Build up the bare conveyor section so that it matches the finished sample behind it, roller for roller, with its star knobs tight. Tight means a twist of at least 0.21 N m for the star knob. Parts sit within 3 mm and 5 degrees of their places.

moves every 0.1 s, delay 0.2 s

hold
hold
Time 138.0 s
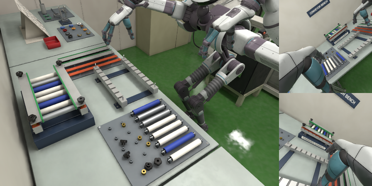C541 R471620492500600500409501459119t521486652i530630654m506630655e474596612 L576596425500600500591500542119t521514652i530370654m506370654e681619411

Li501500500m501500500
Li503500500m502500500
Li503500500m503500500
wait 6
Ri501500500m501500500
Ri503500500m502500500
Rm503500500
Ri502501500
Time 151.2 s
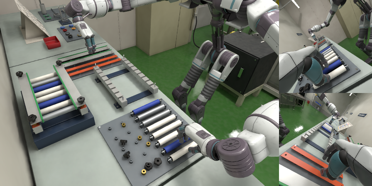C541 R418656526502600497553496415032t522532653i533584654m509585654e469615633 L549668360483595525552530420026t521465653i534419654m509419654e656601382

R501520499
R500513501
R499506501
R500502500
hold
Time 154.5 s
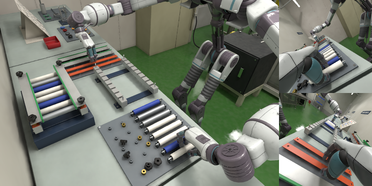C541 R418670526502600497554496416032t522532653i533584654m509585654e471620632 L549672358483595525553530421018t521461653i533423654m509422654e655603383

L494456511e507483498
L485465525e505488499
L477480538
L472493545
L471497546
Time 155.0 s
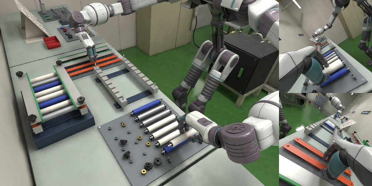C541 R418670526502600497554496416032t522532653i533584654m509585654e471620632 L546653363483595525553530421018t521461653i533423654m509422654e659596382

L471499547
L471500547e489505499
L471500548e487504498
L471499547
L471500548
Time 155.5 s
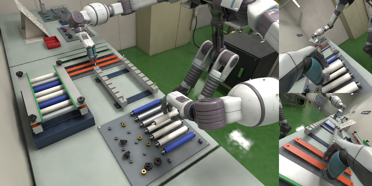C541 R418670526502600497554497416032t522532653i533584654m509585654e471620632 L531652387483595525553530421018t521461653i533423654m509422654e655598382

L471499547
L471500547500500501500e477509499
L471500547e475508499
L471499548e473508500
L471499548e471510501
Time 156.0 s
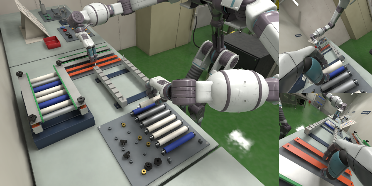C541 R418670526502600497554497416032t522532653i533584654m509585654e471620632 L516652411483595525553530421018t521461653i533423654m509422654e645603381

L471499547e469510502
L472500547e467510502
L471500547e465509503
L471500547e463509505
L471499547e462507506
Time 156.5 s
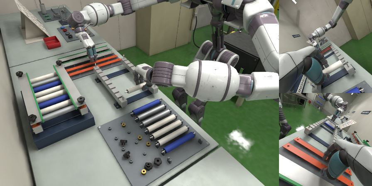C541 R418670526502600497554497416032t522532653i533584654m509585654e471620632 L500651435483595525553530421018t521461653i533423654m509422654e629607381

L472500547
L472500547
L472500546
L474502541e462504511
L478507535
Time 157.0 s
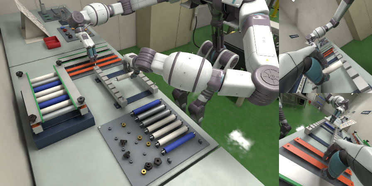C541 R418670526502600497554497416032t522532653i533584654m509585654e471620632 L485652459484595526553530421018t521461653i533423654m509422654e608611384

L485514524
L492521514
L496519506
L499513501
L500506499
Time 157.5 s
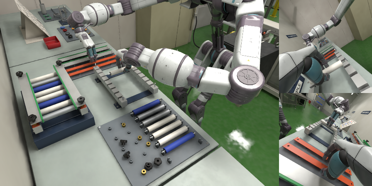C541 R418670527502600497554497416032t522532653i533584654m509585654e471620632 L475657475483595526553530421018t521461653i533423654m509422654e594615389

hold
hold
L500500500
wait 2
L498503499500500499500
L497505498501501498500
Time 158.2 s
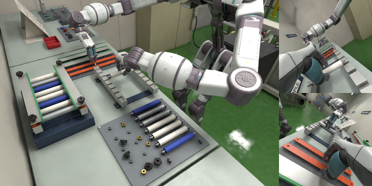C541 R418670526502600497554496416032t522532653i533584654m509585654e471620632 L474660475483595526553531421018t521461653i533423654m509422654e594618390

L496507498
L496508499501501499500
L498508499
L500508499e499500501
L500507499
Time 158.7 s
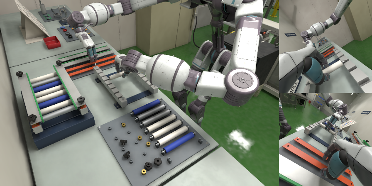C541 R418670526502600497554497416032t522532653i533584654m509585654e471620632 L473664474485595527553531421018t521461653i533423654m509422654e593619391

L500506500t501483495i499509498m500508497
L500504500t500494499i500503499m500503499
Lt500501500i500499500m500499500
hold
Li500499500m500499500
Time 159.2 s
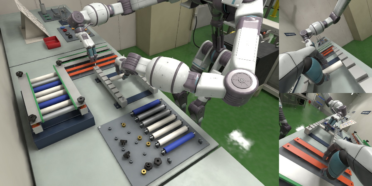C541 R418670526502600497554496416032t522532653i533584654m509585654e471620632 L473667474485595527553531421020t521462653i533422655m509422654e593620392

Lt500500499i500499500m500499500
hold
hold
hold
hold
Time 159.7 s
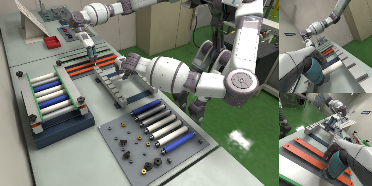C541 R418670526502600497554496416032t522532653i533584654m509585654e471620632 L473667474485595527553531421023t521464652i533420655m509420654e593620392

L501485498
L503472494
L510469482t500501501i500499500
L520479471m500499500e525486486
L526489460e535488485
L528496455t500501500e539492487
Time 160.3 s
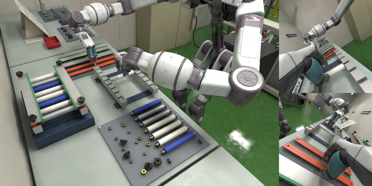C541 R418670527502600497554496416032t522532653i533584654m509585654e471620632 L476657469485595527553531421024t521464653i533420655m509420654e595616389

L529500453e541494490
L529502454e540494491
L529500454
L529502454
L529500453499500500500
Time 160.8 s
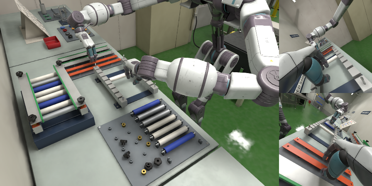C541 R418670526502600497554496416032t522532653i533584654m509585654e471620632 L491655447484595527553531421026t521465653i533419655m509419654e615612383

L529500453e534489496
L529501454e532487496
L528500454e530489498
L528501454e529490499
L528500454e528490500
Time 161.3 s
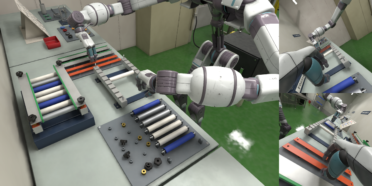C541 R418670526502600497554496416032t522532653i533584654m509585654e471620632 L507655423484595526553531421026t521465653i533419655m509419654e634607381

L529501454500499500500e525490500
L529500454e523490500
L529501454e521491501
L529501454e517491501
L528500453
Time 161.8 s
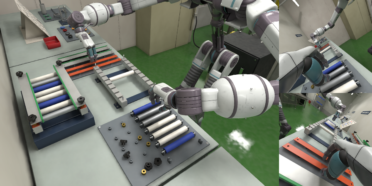C541 R418670526502600497554496416032t522532653i533584654m509585654e471620632 L522655399483595526553531421026t521465653i533419655m509419654e649602381

L528501454
L528502454
L528504456499500500500
L523513463e504497500
L517522473
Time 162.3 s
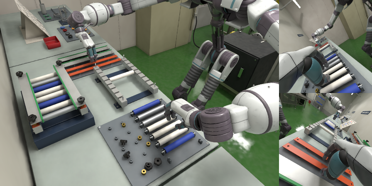C541 R418670526502600497554496416032t522532653i533584654m509585654e471620632 L538655376483595526553531421026t521465653i533419655m509419654e656599382

L509527484
L503526493
L500521499
L500514500
L500506501
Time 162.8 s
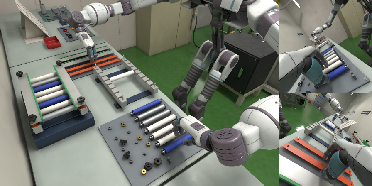C541 R418670526502600497554497416032t522532653i533584654m509585654e471620632 L545666366483595525553531421026t521465653i533419655m509419654e657600383

hold
L500500500
hold
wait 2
L499508502
L498515503
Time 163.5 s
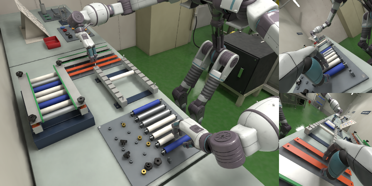C541 R418670526502600497554496416032t522532653i533584654m509585654e471620632 L545669366483595525553530421026t521465653i533419655m509419654e656602383

L497516504
L497511502
L499506501
hold
hold
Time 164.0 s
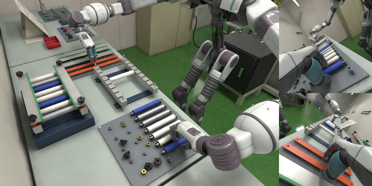C541 R418670526502600497554497416032t522532653i533584654m509585654e471620632 L544675367483595525553530421026t521465653i533419655m509419654e655604383

Lt500499500i501502500m500502500
Lt500496500i501505500m500505500
Li500505500
Lt500496501i499500500m500499500
Lt501496499i499503499m500502499
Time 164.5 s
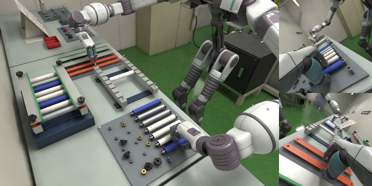C541 R418670526502600497554496416032t522532653i533584654m509585654e471620632 L544675367483595525553530421022t521464653i534422655m509421655e655604383

Lt502486496i499508497m500507497
Lt503478492i499513496m499512495
Lt503477492i498514496m499513495
Lt502476492i498514496m499513495
hold
